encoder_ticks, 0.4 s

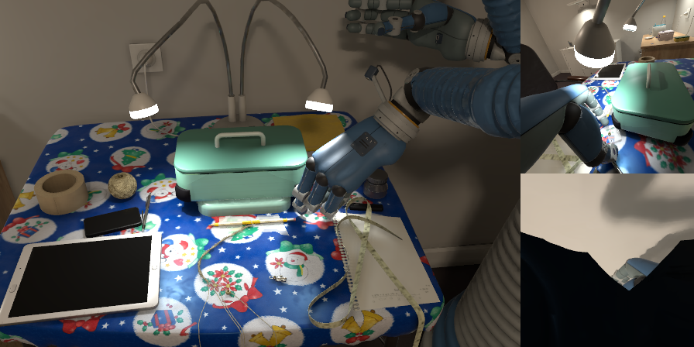R joints 110 -21 18 140 69 113 119, 510 -275 346, 100 3 4, 3 -100 -5, 154, tips 26 -17 196, 37 167 199, 7 168 200, -22 168 194. L joints 76 12 68 99 30 83 -34, 651 -48 35, 20 -28 -94, -82 -57 -1, 33, tips 26 -34 198, 27 -115 199, 11 -69 119, -18 -65 107. Torso joints 331. Camera 842 759 674, -7 -82 -57, -100 10 -1
3294,1809,2256,3644,2835,3339,3397,154,26,-17,196,37,167,199,7,168,200,-22,168,194,2912,2182,2817,3174,2390,2990,1664,33,26,-34,198,27,-115,199,11,-69,119,-18,-65,107,331

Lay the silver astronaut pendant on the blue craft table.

3295,1810,2257,3645,2835,3338,3395,154,26,-17,196,37,167,199,7,168,200,-22,168,194,2960,2240,2806,3246,2394,2976,1609,32,27,-34,197,27,-115,199,11,-70,120,-18,-65,107,330
